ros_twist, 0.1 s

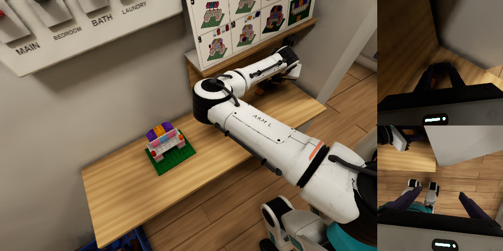R 299 -197 282, 0 0 -100, 0 -100 0, 128. L 541 -44 52, 43 -40 -81, -68 -73 0, 45. Base. Camera 81 463 652, 56 -13 -82, -39 -91 -13

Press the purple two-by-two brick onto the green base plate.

right_twist: {linear: {x: 0.000, y: 0.000, z: 0.000}, angular: {x: 0.00, y: 0.00, z: 0.00}}
right_gripper: {position: 0.128}
left_twist: {linear: {x: 0.000, y: 0.000, z: 0.000}, angular: {x: 0.00, y: 0.00, z: 0.00}}
left_gripper: {position: 0.045}
cmd_vel: {linear: {x: 0.000, y: 0.000}, angular: {z: 0.00}}
